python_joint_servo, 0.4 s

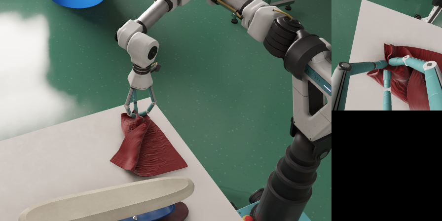R joints 108 83 -117 107 -93 76 126, 430 -415 25, 0 0 -100, 21 98 0, 6, tips 0 -5 198, 11 5 198, -8 6 197. Torso joints 278. Base. Camera 1145 724 1336, -43 -58 -69, -86 49 12
arm.servo_j([1.889, 1.448, -2.038, 1.862, -1.620, 1.324, 2.195])
arm.gripper.move(0.006)
arm.move_thumb(0.000, -0.005, 0.198)
arm.move_index(0.011, 0.005, 0.198)
arm.move_middle(-0.008, 0.006, 0.197)
torso.move(0.278)
base.move(0.000, 0.000, 0.000)

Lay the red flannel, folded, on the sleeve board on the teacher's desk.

arm.servo_j([1.958, 1.411, -1.944, 1.912, -1.560, 1.472, 2.214])
arm.gripper.move(0.000)
arm.move_thumb(0.000, 0.002, 0.196)
arm.move_index(0.001, 0.001, 0.195)
arm.move_middle(-0.001, 0.001, 0.194)
